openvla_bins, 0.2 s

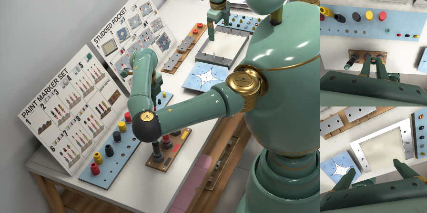R 251 -323 2073, 11 71 69, 58 -62 53, 110. L -33 -3 1751, 10 71 70, 60 -61 53, 17. Base. Camera 1379, -11 -71 -69

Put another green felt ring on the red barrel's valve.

128 128 128 128 128 128 255 144 143 111 125 113 114 1 128 128 128
